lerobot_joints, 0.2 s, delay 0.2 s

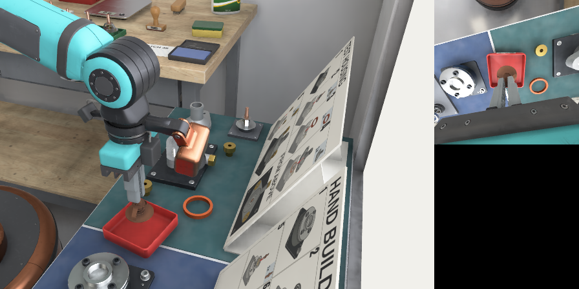R joints -8 3 104 0 74 -4, 670 81 93, 0 0 -100, -21 98 0, 7. Camera 1038 -321 569, -39 72 -57, 87 49 3
{"j1.pos": -7.6, "j2.pos": 2.7, "j3.pos": 103.8, "j4.pos": 0.0, "j5.pos": 73.6, "j6.pos": -4.4, "grip.pos": 6}

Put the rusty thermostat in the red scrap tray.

{"j1.pos": -7.4, "j2.pos": 2.8, "j3.pos": 104.0, "j4.pos": -0.1, "j5.pos": 73.2, "j6.pos": -4.5, "grip.pos": 0}
